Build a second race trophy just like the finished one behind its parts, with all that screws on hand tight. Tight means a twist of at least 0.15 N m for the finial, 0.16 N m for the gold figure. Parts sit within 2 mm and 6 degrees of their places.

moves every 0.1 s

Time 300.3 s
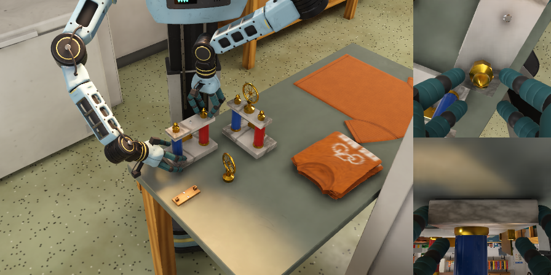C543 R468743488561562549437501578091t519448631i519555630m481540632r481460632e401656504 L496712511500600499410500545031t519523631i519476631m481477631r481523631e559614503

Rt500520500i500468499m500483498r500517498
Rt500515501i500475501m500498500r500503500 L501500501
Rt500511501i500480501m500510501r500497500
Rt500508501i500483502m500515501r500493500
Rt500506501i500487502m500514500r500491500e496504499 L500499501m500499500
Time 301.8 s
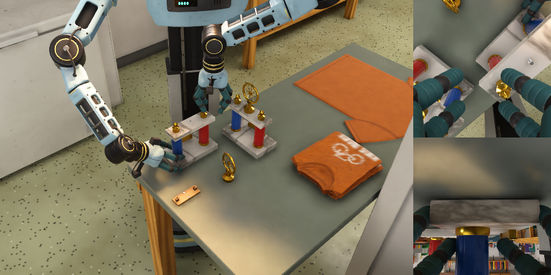C543 R468743488561562549437500578090t519449631i519556630m481525631r481466632e400657504 L501699497500600500401500511034t519525631i519475631m481475631r481525631e570609507

Rt500507501i500484502m500516501r500492500 L518502462499476500500e507502502
Rt500506501i500487502m500513501r500492500 L518505463499475500500t500501500
Rt500505501i500489502m500510500r500493500 L517510464499476500500
Ri500490502m500507500r500494500 L517515465500476500500
Rt500507501i500486502m500501500r500499500 L516520467500476500500
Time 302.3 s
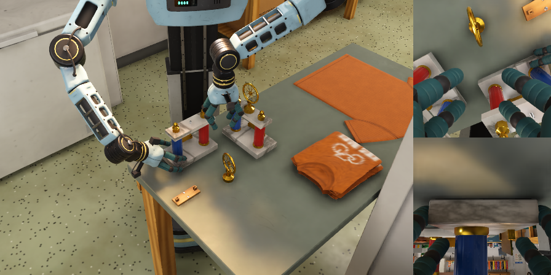C543 R468743488561562549437501578091t519448631i519555631m481544632r481456632e400657504 L508702481500600500403500477035t519526631i519475631m481475631r481526631e572611507

Rt500513501i500478501m500491500r500509500 L516524470499476500500
Rt500520500i500466499m500478498r500522498 L514528475499479500500
Rt500527499i500456496m500470495r500530495 L511531481499483499500
Rt500522499i500464498m500483497r500517497 L507530489
Rt499515501i500472501m500503501r500503500 L503525495499495500500
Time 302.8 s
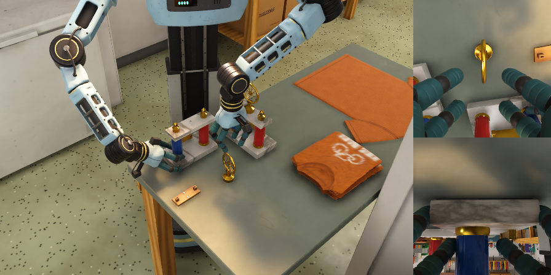C543 R469743488561562549437500578089t519450631i519556630m481520629r481468632e400657504 L513713471501600501413501451035t519526631i519475631m481475631r481526631e570619506

Rt499511501i500478501m500516503r500497500 L500516499
Rt500508501i500481502m500519502r500493500 L500508502
Rt500507501i500485502m500515501r500492500
Rt500506501i500487502m500512500r500492500
Rt500505501i500489502m500509500r500493500
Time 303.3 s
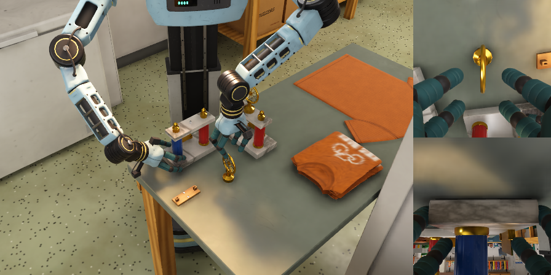C543 R468743488561562549437501578091t519448631i519555630m481540632r481460632e400657504 L513717470500600500413500450035t519526631i519475631m481475631r481526631e569622506

Ri500490501m500507499r500494499
Rt500508501i500484502m500499500r500501500 L501501501t500498500i500503500m500503500r500497500
Rt500514501i500476501m500489500r500511500 L501503500t500494499i500509498m500510498r500491498
Rt500521500i500466499m500477498r500522498 L501507500t500498499i500504499m500504499r500496499
Rt500522500i500464499m500478498r500522498 L500511500500499500500t500488496i500517494m500518494r500482494
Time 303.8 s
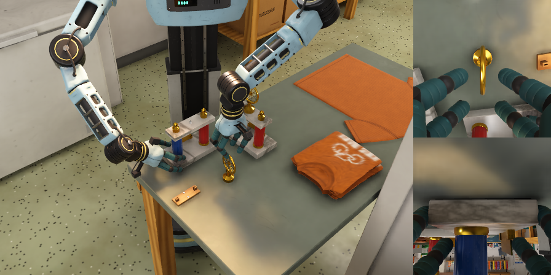C543 R468743488561562549437501578090t519448631i519555631m481535632r481465632e400657504 L513718470500600500413500450026t519522630i519480630m481480630r481520630e569622506

Rt500517500i500472500m500492499r500508499 L500513501t500499500i500501500m500502500r500498500
Rt500512501i500477501m500507501r500499500 L500514501t500491498i500514496m500514495r500486496
Rt500509501i500481502m500514502r500494501 L501514501499499500500t500504503i500495503m500495503r500505503
Rt500507501i500485502m500515501r500492501 L501513501t500495499i500508498m500508498r500492498
Rt500506501i500487502m500512500r500492500 L501511500t500501502i500494503m500493503r500506503
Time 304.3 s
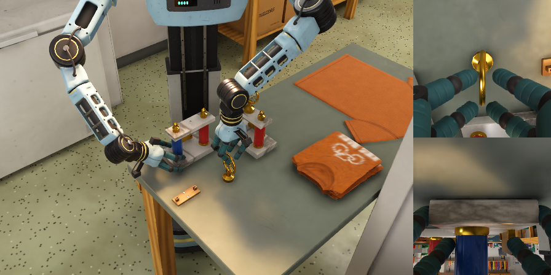C543 R468743488561562549437501578091t519448631i519555630m481536632r481462632e400657504 L513724470500600499414500449013t519517630i519488629m481488629r481512629e568626505

Rt500505500i500489501m500509499r500493499 L501509500t500497499i500504499m500503499r500496499
Ri500490501m500507499r500495499 L500506501500500500500t500492497i500512495m500512495r500488495
Rt500508501i500484502m500499500r500501500 L500503501t500501501i500496502m500496502r500505502
Rt500512501i500479501m500492500r500509500 Li500492503m500492503
Ri500478501m500491500r500510500 Lt500505503i500490504m500491503r500509503
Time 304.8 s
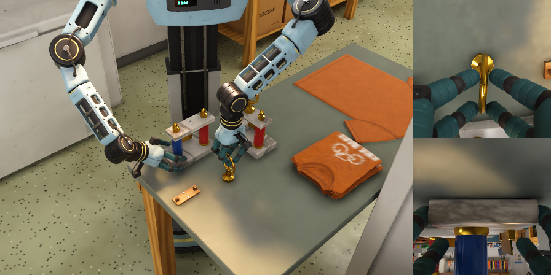C543 R468743489561562549437501578091t519448630i519555630m481542632r481458632e400657504 L513726469500600500414500449011t519515630i519488630m481487630r481513630e567627505

Ri500480501m500494500r500506500 Lt500502501i500495502m500495501r500504501
Rt500509501i500484501m500501500r500499500 Lm500499500
Rt500507501i500488501m500507500r500493500 Lt500499500i500501500r500499500
Rt500506501i500490501m500508500r500492500 L501499501500502500500t500495498i500507497m500507498r500493498
Rt500505501i500491501m500508500r500492500 L501499501500504500500t500496500i500505500m500504500r500496500
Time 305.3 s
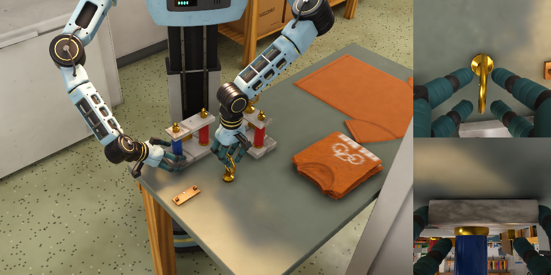C543 R468743488561562549437501578091t519448630i519555630m481542632r481459632e400657504 L513727469500600499414500449014t519516631i519485631m481484631r481516631e567628505

Rm500506500r500494500 L501500501500504500500t500495500i500505500m500504500r500495500
Rt500507501i500486502m500499500r500501500 Li500503501m500503501r500497501
Rt500511501i500479502m500491500r500509500 Lt500495500i500504500m500504500r500496500
Rt500518500i500469500m500480499r500519499 Lt500495500i500505500m500504500r500495500
Rt500522500i500464499m500477498r500523498 Lt499500500i500501500m500505500r500495500
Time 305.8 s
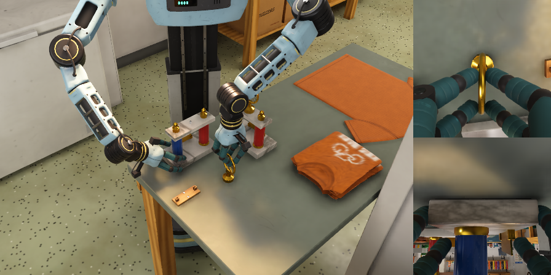C543 R468743488561562549437501578090t519448631i519555630m481538632r481463632e400657504 L513727469500600500412500452004t519510632i519490632m481489631r481510631e567628505

Rt500518500i500471500m500489499r500511499 Lt500494497i500510496m500509496r500491496
Rt500513501i500477501m500504500r500499500 Lt500487493i500520489m500519490r500481490
Rt500509501i500482501m500513501r500495500 Lt500481489i500528482m500527483r500473482
Rt500507501i500485502m500514501r500492500 Lt500482490i500527483r500474483
Rt500506501i500487502m500512501r500492500 Lt500483491r500474484
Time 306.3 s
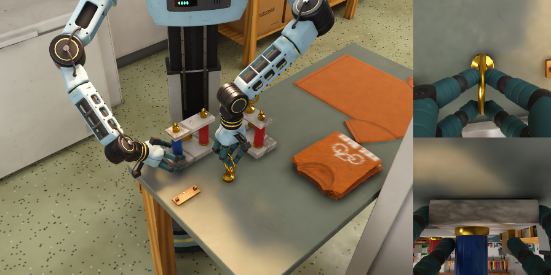C543 R468743488561562549437501578091t519448631i519555630m481536632r481463632e400657504 L513727469500600500412500452001t519508630i519491631m481491631r481508631e567628505

Rt500505501i500489502m500509500r500493500
Ri500490502m500507500r500494500
Ri500488502m500503500r500498500
Rt500510501i500481501m500495500r500505500
Rt500516500i500472500m500484499r500516499
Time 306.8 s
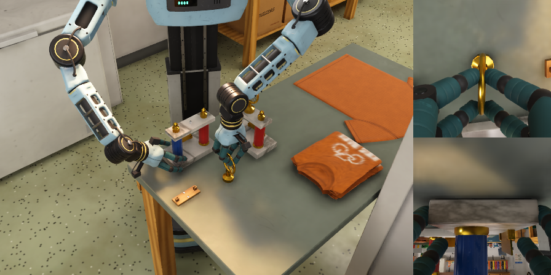C543 R468743488561562549437501578091t519448631i519555631m481544632r481456632e400657504 L513727469500600500412500452001t519508630i519491631m481491631r481508631e567628505

Rt500524500i500460498m500473497r500527497
Rt500521500i501466499m500482498r500518498
Rt500515501i501474501m500499500r500503500
Rt500511501i501479501m500512501r500497500
Rt500509501i501483502m500516502r500493500
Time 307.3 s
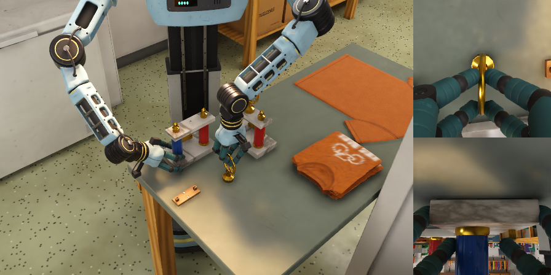C543 R468743488561562549437500578090t519449631i519555630m481528631r481466632e400657504 L513727469500600500412500452001t519508630i519491631m481491631r481508631e567628505

Rt499506501i501487502m500515501r500491500 L501496501
Rt499505501i501489501m500512500r500492500 L501490501500498500500
Rt500505501i500490502m500509500r500493500 L501482501500496500500
Ri500489502m500504500r500497500 L500472502500492500500
Rt500510501i500482502m500496500r500505500 L498466503500488500500
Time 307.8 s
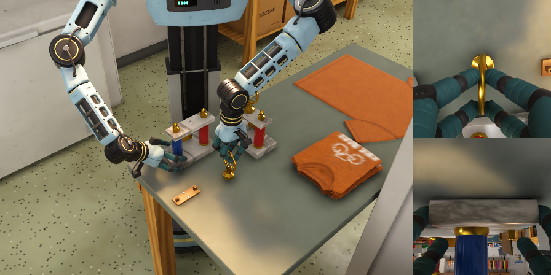C543 R468743488561562549437500578091t519448631i519556631m481545632r481456632e400657504 L513722469501600499414500449001t519508630i519491631m481491631r481508631e568625505

Rt500516500i500472500m500484499r500516499 L497464505500483500500e505476501
Rt500525499i500460497m500472496r500528496 L496466506500479500500
Ri500461498m500477497r500522497 L495469507500477500500
Rt500518501i500470500m500495500r500507500 L495471507500476500500
Rt500512501i500476501m500511502r500498500 L495471506500476500500
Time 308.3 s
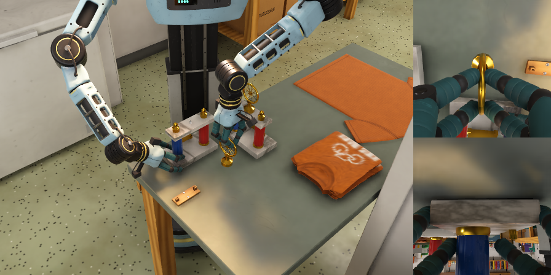C543 R469743488561562549437500578089t519450630i519556630m481521630r481467632e401656504 L512709471501600499431500427001t519508630i519491631m481491631r481508631e570616506

Rt500509501i500480501m500518502r500494500 L496471506501476500500
Rt500507501i500484502m500517501r500492500 L496471506501477500500
Rt500506501i500487502m500513500r500492500 L496472506501477500500
Rt500506501i500489502m500510500r500493500 L495473505500476500500
Rt500505501i500490502m500507500r500494500 L495474505500476500500
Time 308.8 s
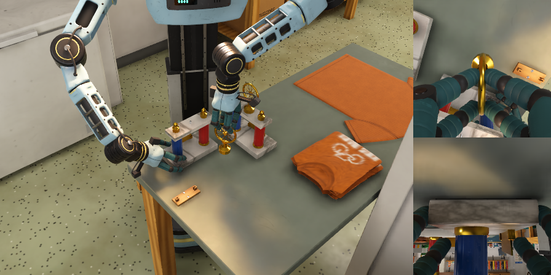C543 R468743488561562549437501578091t519448631i519555630m481542632r481458632e401656504 L510698473501600500459500409001t519508630i519491631m481491631r481508631e571609507

Rt500506501i500487502m500502500r500498500 L494475507500476500500
Rt500511501i500480501m500494500r500506500 L493477509500476500500
Rt500518500i500470500m500482499r500518499 L491479511501476500500e495485503
Rt500526499i500458497m500471496r500529496 L490481512500476500500
Rt500522499i500464498m500481497r500519497 L489484513501476500500
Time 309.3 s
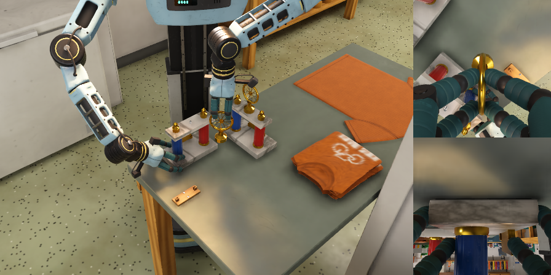C543 R468743488561562549437501578089t519449631i519555631m481530631r481466632e400657504 L507689475501600500491500400001t519508630i519491631m481491631r481508631e571603508

Rt500516501i500473501m500499500r500504500 L488486515500476500500
Rt500511501i500478501m500514502r500497500 L487488515500476500500
Rt500508501i500482502m500518502r500493500 L485490516500476500500
Rt500507501i500485502m500516501r500492500 L483493517500477500500t500484492
Rt500506501i500487502m500512500r500492500 L482496517501477500500
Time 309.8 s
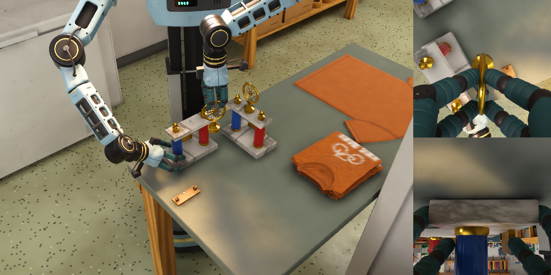C543 R468743488561562549437501578091t519448631i519555630m481537632r481462632e400657504 L502684481501600500525499403001t519508630i519491631m481491631r481508631e567599509

Rt500505501i500489502m500509500r500493500 L481497518501477500500
Ri500490502m500506500r500494500 L480498518501476500500
Rt500508501i500485502m500499500r500501500 L481499519500476500500
Rt500513501i500477501m500490500r500510500 L481499519500476501500
Rt500521500i500466499m500477498r500523498 L482500519500476501500
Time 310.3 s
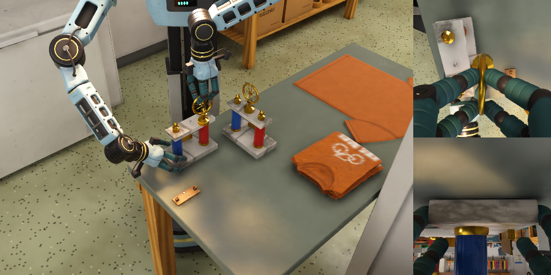C543 R468743488561562549437501578091t519448631i519555631m481542632r481458632e400657504 L494684488501600501555500416001t519508630i519491631m481491631r481508631e560596508

Rt500526499i500459497m500473496r500527496 L482500519500476501500
Rt500521500i500467499m500486498r500513498 L481500519500476500500
Rt500514501i500474501m500504501r500502500 L482500518500477500500
Rt500510501i500479501m500515502r500496500 L484501517500479500500
Rt500508501i500483502m500518502r500493500 L488504514500482500500
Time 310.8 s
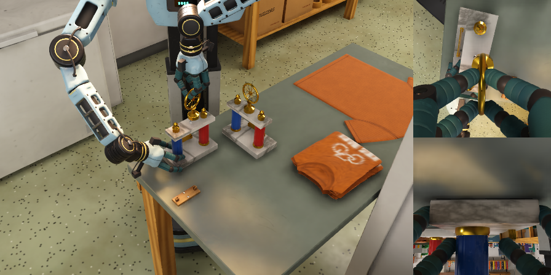C543 R468743488561562549437500578090t519449631i519556630m481525631r481466632e400657504 L487684494501600501577500436001t519508630i519491631m481491631r481508631e553594508

Rt500507501i500486502m500515501r500492500 L493508509500486500500
Rt500506501i500488502m500511500r500492500 L497509505500490500500
Rt500505501i500490502m500508500r500493500
Rt500506501i500489502m500504500r500497500 L500503502500498501500
Rt500510501i500482501m500496500r500505500
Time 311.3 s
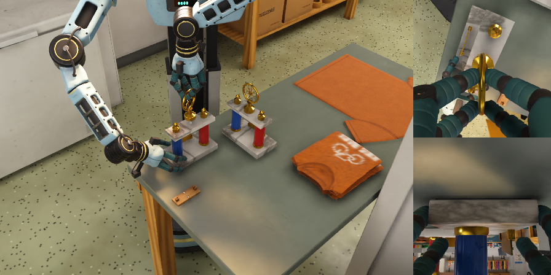C543 R468743488561562549437501578091t519448631i519555631m481544632r481456632e400657504 L484687497501600501587500450001t519508630i519491631m481491631r481508631e550594507

Rt500516500i500472500m500485499r500515499
Rt500524499i500461497m500473496r500527496
Rt500522500i500465499m500481498r500519498
Rt500515501i500474501m500499500r500503500 L502502501
Rt500511501i500479501m500512502r500496500 L502505501
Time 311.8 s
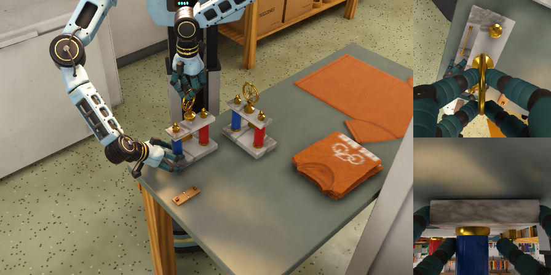C543 R468743488561562549437500578090t519450630i519556630m481523630r481467632e400657504 L485687497500600501587500450001t519508630i519491631m481491631r481508631e550594507

Rt500508501i500483501m500517501r500493500 L502508501
Rt500507501i500486502m500515501r500492500 L502508501
Rt500506501i500488501m500511500r500493500 L502506500
Rt500505501i500490501m500508500r500494500
Ri500491501m500506499r500495500
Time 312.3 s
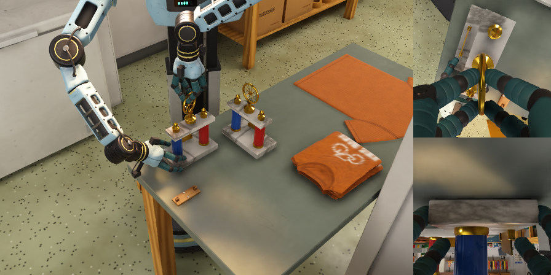C543 R468743488561562549437501578091t519448631i519555630m481543632r481458632e400657504 L485690497500600501587500450001t519508630i519491631m481491631r481508631e550596507

Rt500508501i500485502m500499500r500501500 Lt500485493i499527483m499527483r499474484
Rt500512501i500479501m500491500r500509500
Rt500518500i500470500m500482499r500518499
Rt500520501i500468500m500482499r500518499
Rt500515501i500475501m500494500r500506500 L501500502
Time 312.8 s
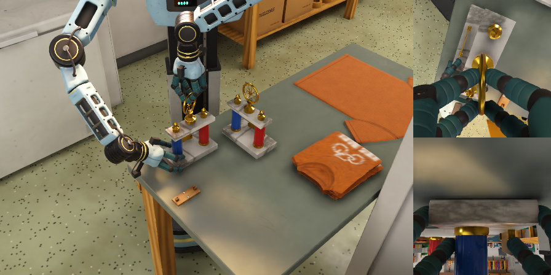C543 R468743488561562549437501578090t519449631i519555630m481534632r481465632e400657504 L485690497500600501587500450001t519509630i519492631m481491630r481508631e550596507

Rt500511501i500480502m500506501r500497500
Rt500508501i500484502m500512501r500494500 L501501503
Rt500507501i500486502m500512500r500492500
Rt500506501i500488502m500510500r500492500 L502503502
Rt500505501i500490502m500508500r500493500 L502503502
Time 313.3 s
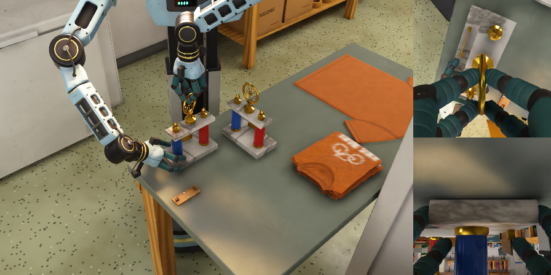C543 R468743488561562549437501578091t519448631i519555631m481541632r481459632e400657504 L485690497500600501587500450001t519509630i519492631m481491630r481508631e550596507

Rt500506501i500489502m500504500r500497500 L501504502
Rt500510501i500481501m500495500r500505500
Rt500517500i500471500m500484499r500517499
Rt500526499i500458497m500471496r500529496 L501500501
Rt500524499i500461497m500478496r500522496
